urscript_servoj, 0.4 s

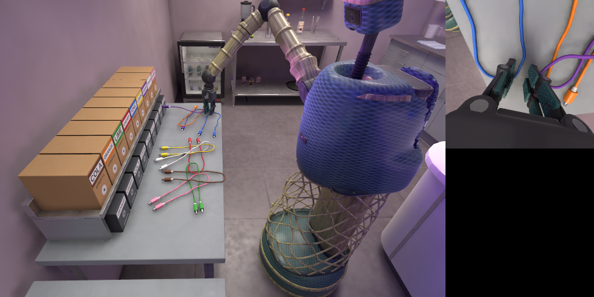R joints 160 51 -20 112 -60 -41 134, 544 -617 872, 1 0 -100, 81 -58 1, 27. Torso joints 615. Base. Camera 675 780 1637, -12 -78 -61, -99 15 1
servoj([2.7998, 0.8935, -0.3455, 1.9596, -1.0520, -0.7239, 2.3408])
rq_move(194)
set_torso([0.615])
set_base([0.000, 0.000, 0.0000])

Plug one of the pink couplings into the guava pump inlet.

servoj([2.8288, 0.8198, -0.3833, 1.9746, -0.9492, -0.7067, 2.2722])
rq_move(195)
